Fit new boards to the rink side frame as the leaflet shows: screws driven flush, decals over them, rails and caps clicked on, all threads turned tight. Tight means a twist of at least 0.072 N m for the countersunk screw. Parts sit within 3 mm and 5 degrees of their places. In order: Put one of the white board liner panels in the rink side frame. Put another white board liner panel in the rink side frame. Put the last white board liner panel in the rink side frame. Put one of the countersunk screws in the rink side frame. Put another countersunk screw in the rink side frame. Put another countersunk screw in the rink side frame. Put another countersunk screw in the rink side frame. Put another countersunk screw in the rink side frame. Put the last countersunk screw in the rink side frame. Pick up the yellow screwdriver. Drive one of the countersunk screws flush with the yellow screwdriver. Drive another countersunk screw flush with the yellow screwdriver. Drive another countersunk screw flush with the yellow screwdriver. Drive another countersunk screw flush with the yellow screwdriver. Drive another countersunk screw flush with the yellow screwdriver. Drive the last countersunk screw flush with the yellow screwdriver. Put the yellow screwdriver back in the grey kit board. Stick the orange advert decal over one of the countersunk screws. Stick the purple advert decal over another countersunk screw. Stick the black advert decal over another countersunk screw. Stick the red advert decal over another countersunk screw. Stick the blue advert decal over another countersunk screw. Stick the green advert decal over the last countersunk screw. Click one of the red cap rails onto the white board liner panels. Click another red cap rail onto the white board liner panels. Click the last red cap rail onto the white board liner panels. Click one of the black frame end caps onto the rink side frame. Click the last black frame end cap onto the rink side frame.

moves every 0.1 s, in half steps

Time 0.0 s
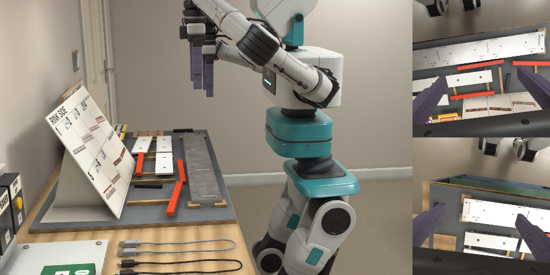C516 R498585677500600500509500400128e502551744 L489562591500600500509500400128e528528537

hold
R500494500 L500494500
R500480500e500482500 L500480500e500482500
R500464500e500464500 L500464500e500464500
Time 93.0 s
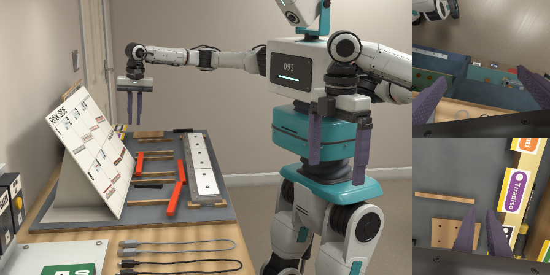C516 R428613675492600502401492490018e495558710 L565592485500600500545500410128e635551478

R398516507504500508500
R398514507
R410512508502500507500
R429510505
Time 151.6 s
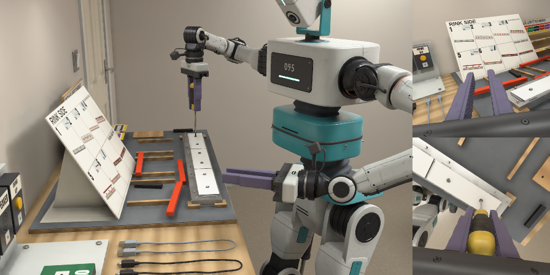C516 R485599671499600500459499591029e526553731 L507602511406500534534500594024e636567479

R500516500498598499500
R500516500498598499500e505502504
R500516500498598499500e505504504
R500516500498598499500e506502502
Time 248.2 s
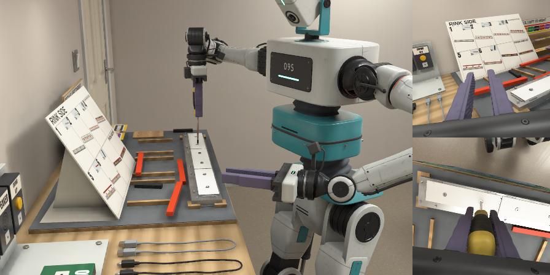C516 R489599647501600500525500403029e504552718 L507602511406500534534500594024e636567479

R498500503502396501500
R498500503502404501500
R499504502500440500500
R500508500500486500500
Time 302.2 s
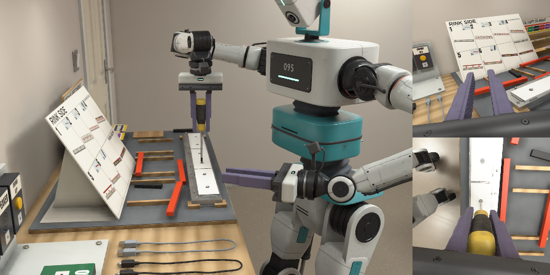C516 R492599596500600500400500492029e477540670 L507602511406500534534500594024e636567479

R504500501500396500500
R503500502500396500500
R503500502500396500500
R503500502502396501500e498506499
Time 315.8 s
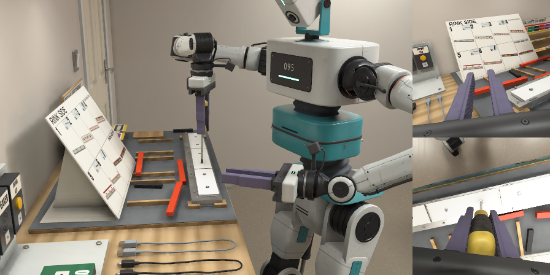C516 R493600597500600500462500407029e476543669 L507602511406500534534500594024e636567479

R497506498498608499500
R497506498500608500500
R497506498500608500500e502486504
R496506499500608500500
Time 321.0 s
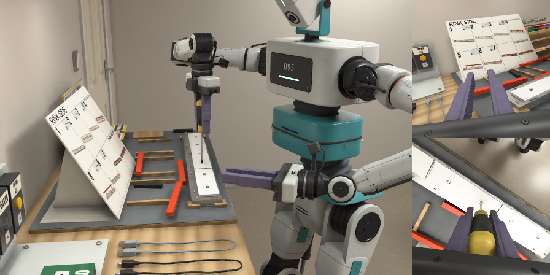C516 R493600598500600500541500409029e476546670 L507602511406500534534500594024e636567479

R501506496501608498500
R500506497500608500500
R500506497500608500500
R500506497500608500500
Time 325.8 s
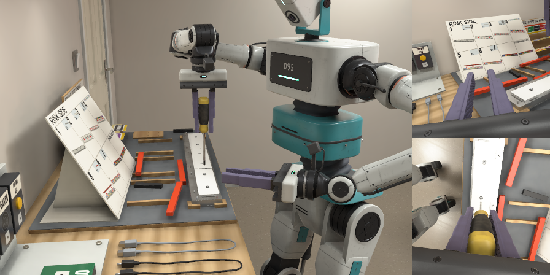C516 R495593571500600500400500495029e478537643 L507602511406500534534500594024e636567479

R501498496500490500500
hold
hold
hold
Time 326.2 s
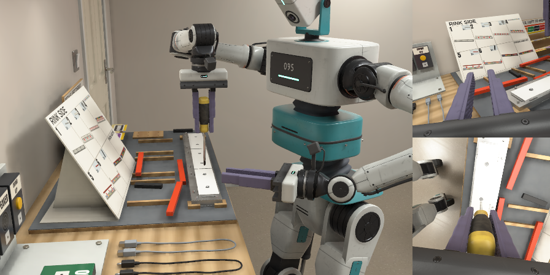C516 R495592571500600500400500491029e478537643 L507602511406500534534500594024e636567479

R500516503499496502500
R500530503499492502500
R500530500500492500500
R500522500
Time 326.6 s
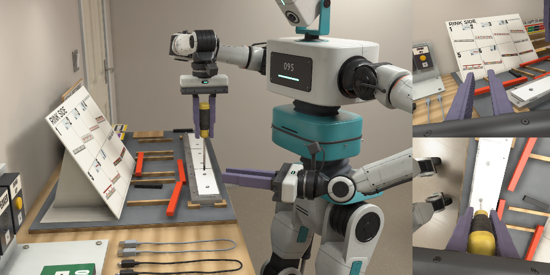C516 R495597571500600500401500487029e477540643 L507602511406500534534500594024e636567479

R500518500
R500514500500506500500
R498508499500538500500
R497508500500574500500
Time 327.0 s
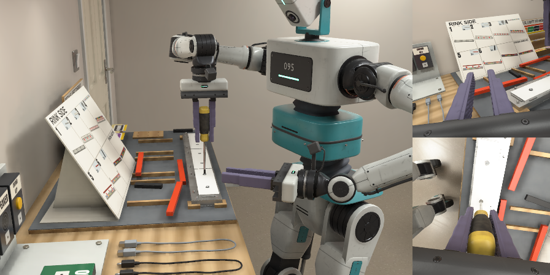C516 R495599571500600500400500498029e477541643 L507602511406500534534500594024e636567479

R494506501500590500500
R496506502500592500500
R496506502500594500500e502486504
R496506502500594500500
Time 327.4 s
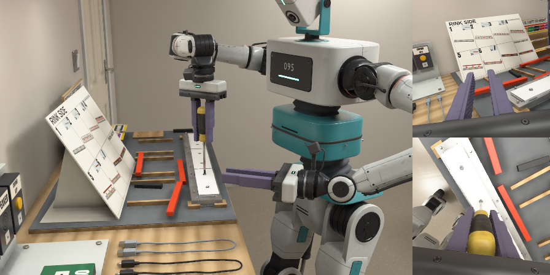C516 R494600571500600500421500561029e477539644 L507602511406500534534500594024e636567479

R498506503502594501500
R498506503502594501500
R498506503502594501500
R499506504500594500500
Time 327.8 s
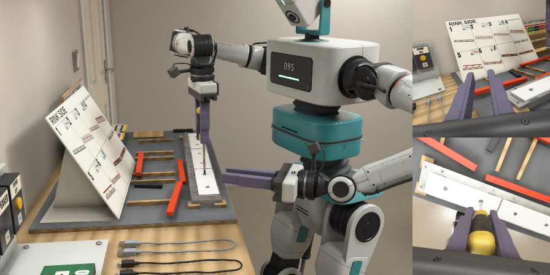C516 R494600572500600500479500598029e477536645 L507602511406500534534500594024e636567479

R499506504500594500500
R499506504502594501500
R501506506502594501500
R501506506502586501500
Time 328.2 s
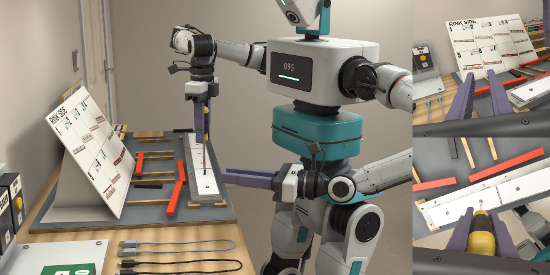C516 R494600572500600500547500588029e478534646 L507602511406500534534500594024e636567479

R500506503500554500500
hold
R499506502503504500500
hold
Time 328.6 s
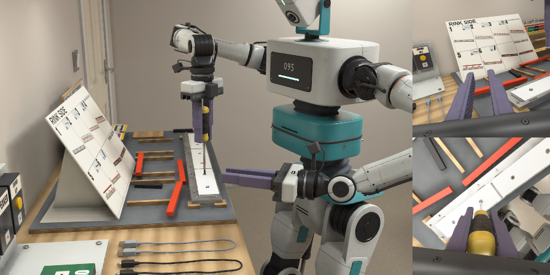C516 R494600573500600500566500575029e478533646 L507602511406500534534500594024e636567479

hold
R499498502500490500500
R499492502500474500500
R498492499502444501500
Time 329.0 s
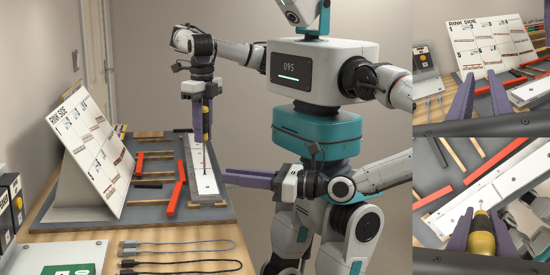C516 R494599573500600500559500580029e478533647 L507602511406500534534500594024e636567479

R500496497502418501500
R498500496500408500500e500506497
R498500496500404500500
R501498496500404500500
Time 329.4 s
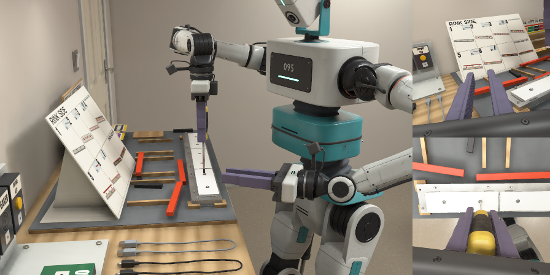C516 R493599572500600501497499600029e478535645 L507602511406500534534500594024e636567479

R502498497500404500500
R502500497500404500500
R502500497500404500500
R502500497500404500500
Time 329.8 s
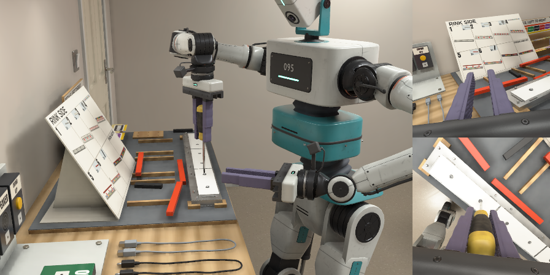C516 R494599571500600500432499573029e477538644 L507602511406500534534500594024e636567479

R504500498500404500500
R504500498500404500500
R504500498500404500500
R503500500500404500500
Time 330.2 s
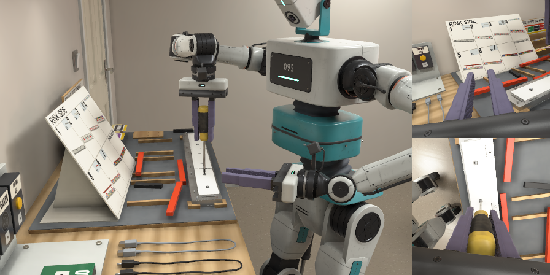C516 R494599571499600500400499510029e477540643 L507602511406500534534500594024e636567479

R504500501500404500500
R503500502501404498500
R503500502501404498500
R503500502500404500500
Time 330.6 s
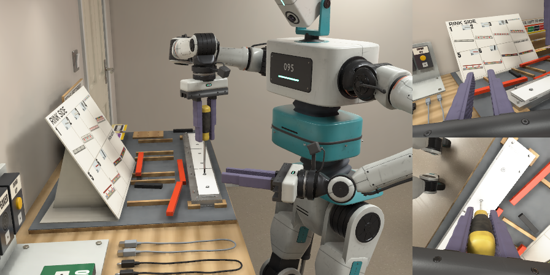C516 R495599571500600500414500449029e477543643 L507602511406500534534500594024e636567479

R503500502500404500500e499504502
R502498504500404500500
R502500504500404500500
R500500503500404500500
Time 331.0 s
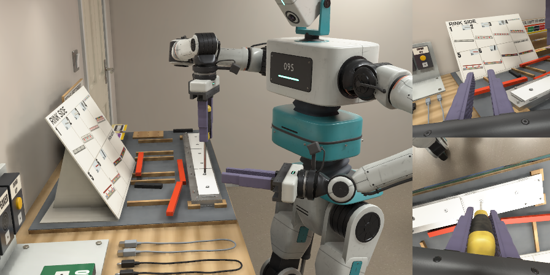C516 R496599572500600499478499402029e476544644 L507602511406500534534500594024e636567479

R500500503500404500500
R499500504500404500500
R499500504502404501500
R498500503502404501500e501482506
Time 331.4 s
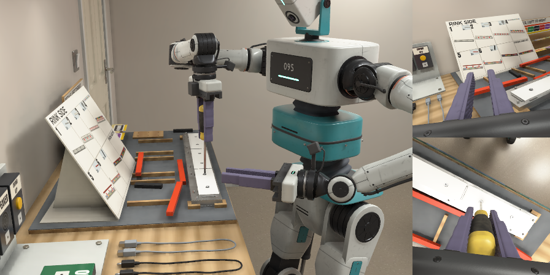C516 R496599573500600500548500412029e476547644 L507602511406500534534500594024e636567479

R499500502500410500500
R499504502500444500500
R499508502500486500500e499500504
R501508498500538500500e500492503
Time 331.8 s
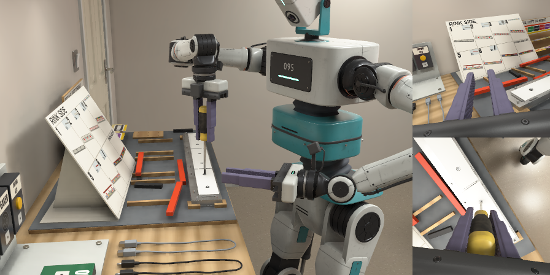C516 R495599573500600499580500440029e476544645 L507602511406500534534500594024e636567479

R503506500501578498500
R502506497501596498500
R502506497501600498500
R502506497501600498500
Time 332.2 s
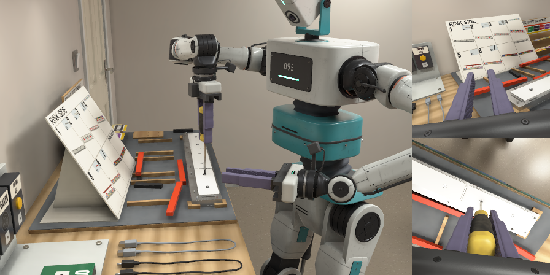C516 R496600572500600500527500404029e476542644 L507602511406500534534500594024e636567479

R500506497500600500500
R500506497500600500500
R500506497500600500500
R498506496500600500500e503486500
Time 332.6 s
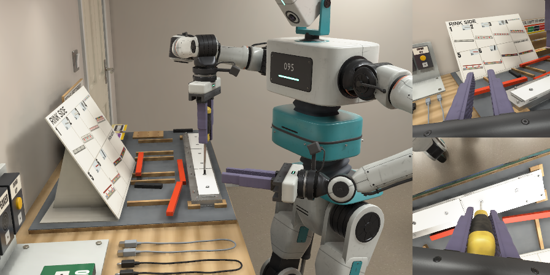C516 R496600572500600500455499411029e477541644 L507602511406500534534500594024e636567479

R497506498500600500500
R497506498500600500500
R497506498500600500500
R496506499500600500500
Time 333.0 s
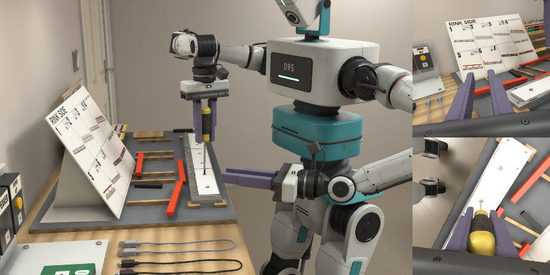C516 R495600571500600500407500464029e477538644 L507602511406500534534500594024e636567479

R496506499500600500500
R494506501500600500500
R496506502500600500500
R496506502500600500500e502484507
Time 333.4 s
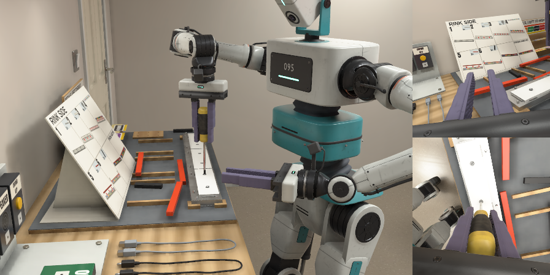C516 R494600571500600500404500528029e478536644 L507602511406500534534500594024e636567479

R496506502500600500500
R496506502500600500500
R498506503500600500500
R496506505500600500500
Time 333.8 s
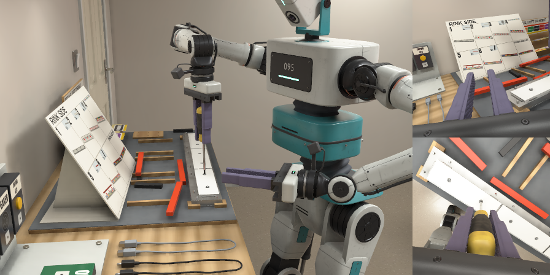C516 R494600572500600500456500590029e478532645 L507602511406500534534500594024e636567479

R499506504502600501500
R499506504502600501500
R499506504502598501500
R501506506500600500500e508478503
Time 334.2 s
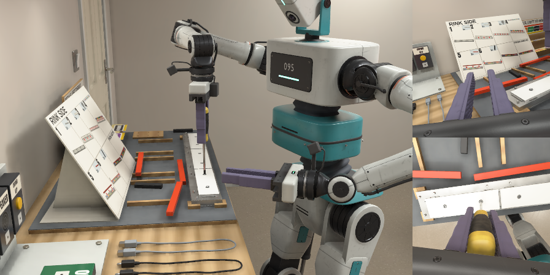C516 R494600572500600500528500596029e479529646 L507602511406500534534500594024e636567479

R501506506500594500500
R500506503502558501500
R499506502503522500500
hold
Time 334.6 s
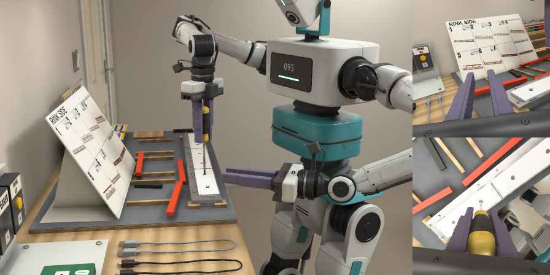C516 R494600573500600500566500575029e480526647 L507602511406500534534500594024e636567479

hold
R499498502502490501500
R499492502502474501500
R498492499502444501500
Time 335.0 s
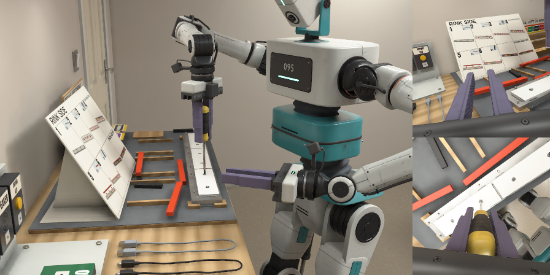C516 R494600573500600500562500578029e480526647 L507602511406500534534500594024e636567479

R500496497500418500500
R498500496500406500500
R498500496500404500500
R501500496500404500500
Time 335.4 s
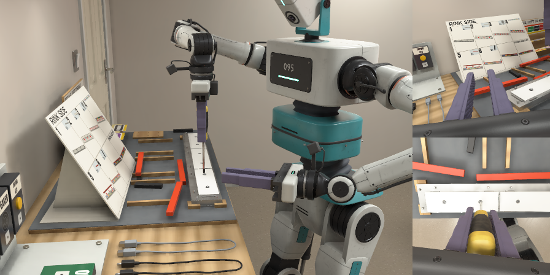C516 R493599572500600500497500600029e479530646 L507602511406500534534500594024e636567479

R501500496500404500500
R502500497500404500500
R502500497500404500500
R502500497500404500500
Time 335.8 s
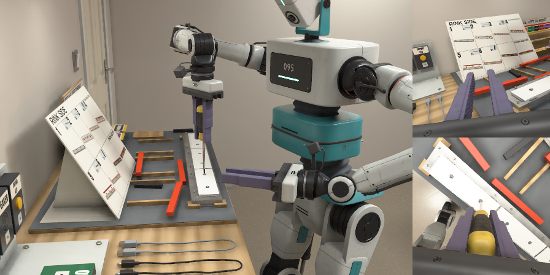C516 R494599571500600500432500573029e478534645 L507602511406500534534500594024e636567479

R504500498500404500500e498508496
R504500498500404500500
R504500498500404500500
R504500501500404500500
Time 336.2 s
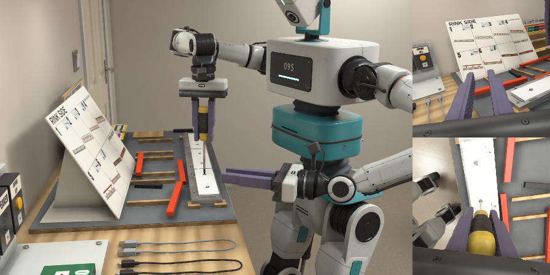C516 R494599571500600500400500510029e478536644 L507602511406500534534500594024e636567479

R504498501500404500500
R503500502500404500500
R502500501500404500500
R503500502500404500500
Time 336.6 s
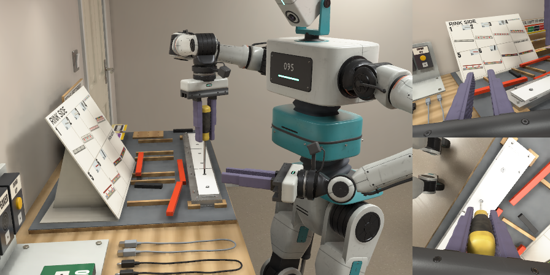C516 R495599571500600499419499441029e477539644 L507602511406500534534500594024e636567479

R503500502501404498500
R502500504502404501500
R502500504502404501500e500502500
R502500504500404500500
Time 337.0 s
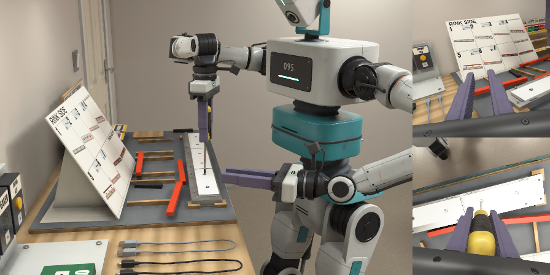C516 R496599572500600500479500402029e477541644 L507602511406500534534500594024e636567479

R500498503500404500500
R499500504500404500500
R498500503500404500500
R498500503500404500500
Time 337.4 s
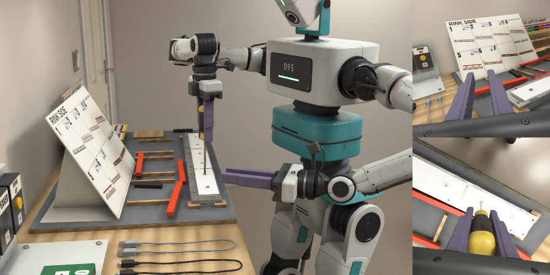C516 R496599573500600499541499409029e476544645 L507602511406500534534500594024e636567479

R498500503502410501500
R499504502502444501500
R500508500500488500500
R501508498500538500500
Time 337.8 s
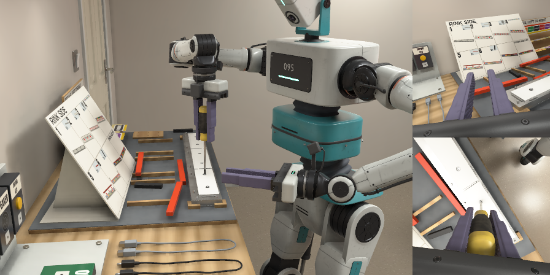C516 R495599573500600500580500439029e476545645 L507602511406500534534500594024e636567479

R503506500500578500500
R502506497501596498500e502486497
R502506497501598498500
R502506497501598498500
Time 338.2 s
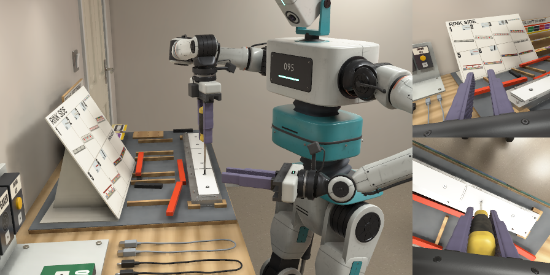C516 R496600572500600500536500407029e476543644 L507602511406500534534500594024e636567479

R501506498500600500500
R500506497500600500500
R498506496500600500500
R498506496500600500500
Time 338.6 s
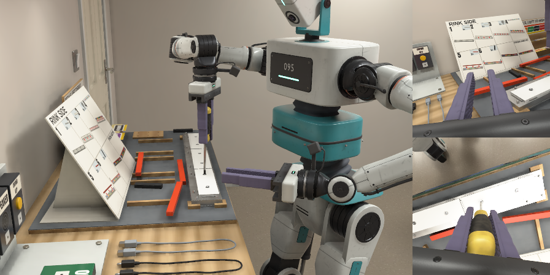C516 R496600571500600500455500411029e477541644 L507602511406500534534500594024e636567479

R497506498500598500500
R497506498498598499500
R496506499500600500500
R496506499500600500500
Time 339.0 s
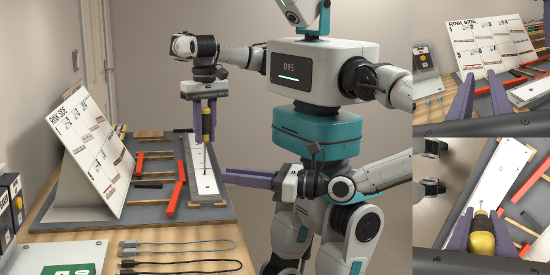C516 R495600571500600500407500464029e477539644 L507602511406500534534500594024e636567479

R496506499500600500500e502486504
R494506501500600500500
R496506502500600500500
R496506502500600500500
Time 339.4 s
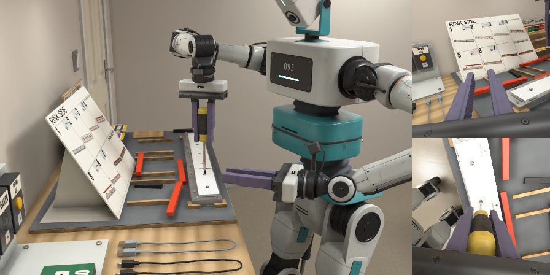C516 R494600571500600500407500537029e478537644 L507602511406500534534500594024e636567479

R496506502500598500500
R498506503500598500500
R498506503502600501500
R498506503502600501500
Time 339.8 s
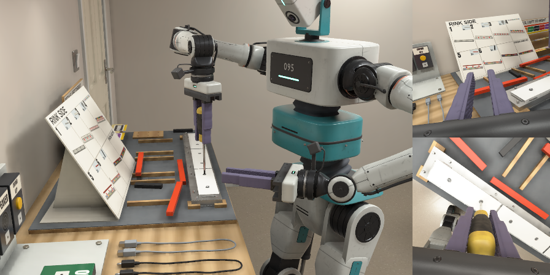C516 R494600571500600500448500585029e478534645 L507602511406500534534500594024e636567479

R498506506500600500500e505480504
R498506506500600500500
R499506504500600500500
R501506506503598500500
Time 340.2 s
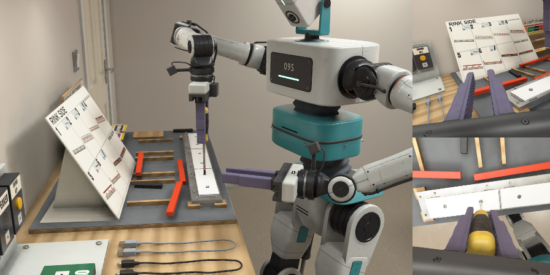C516 R494600572500600499528501596029e479530646 L507602511406500534534500594024e636567479

R502506504503592500500
R500506503502558501500
R500506503500522500500
hold
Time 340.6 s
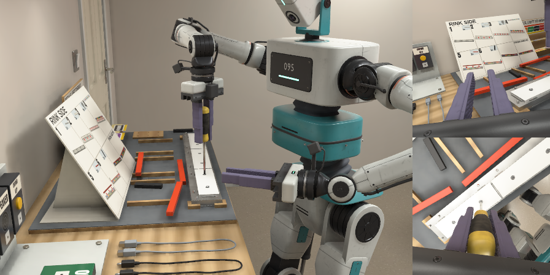C516 R494600573500600500567500575029e480528647 L507602511406500534534500594024e636567479

hold
R500498500503488500500
R500492500503472500500
R498492499502446501500
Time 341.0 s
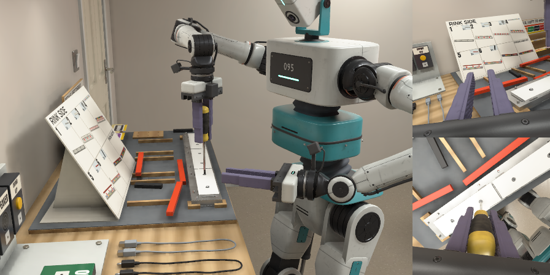C516 R494599573500600500559499581029e480529646 L507602511406500534534500594024e636567479

R497496498500420500500
R498500496500406500500
R498500496500404500500
R501500496500404500500
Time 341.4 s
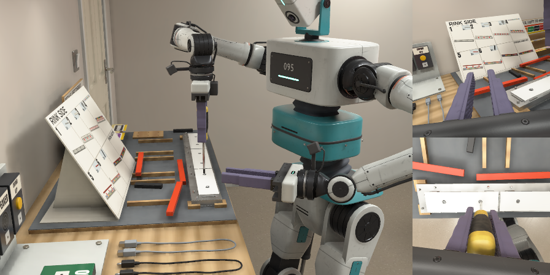C516 R493599572500600501498499600029e479532645 L507602511406500534534500594024e636567479

R502500497500404500500
R502500497498404499500
R502500497500404500500e498508499
R502500497500404500500
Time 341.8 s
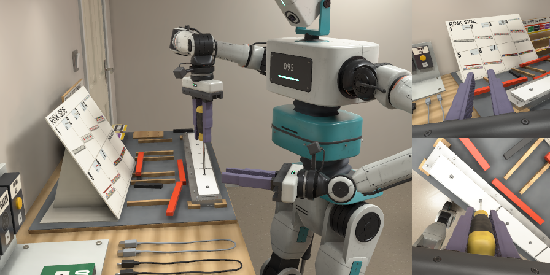C516 R494599571500600500432500573029e478535645 L507602511406500534534500594024e636567479

R504498498500404500500
R504500498500404500500
R503500500500404500500
R504500501500404500500
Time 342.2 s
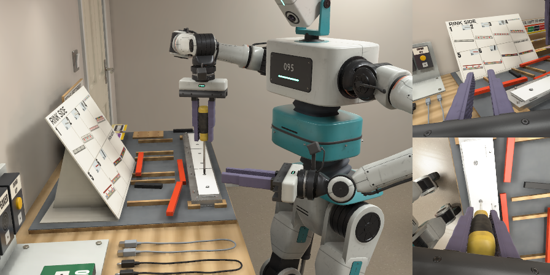C516 R494599571500600500400500510029e477538644 L507602511406500534534500594024e636567479

R504500501500404500500
R503500500500404500500
R503500502500404500500
R503500502500404500500e499504502
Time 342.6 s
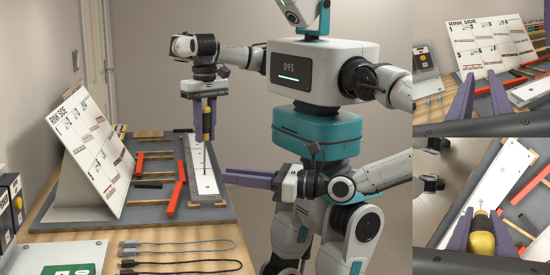C516 R495599571500600500419499441029e477541644 L507602511406500534534500594024e636567479

R503500502500404500500
R503500502501404498500
R500500503500404500500
R499498504500404500500
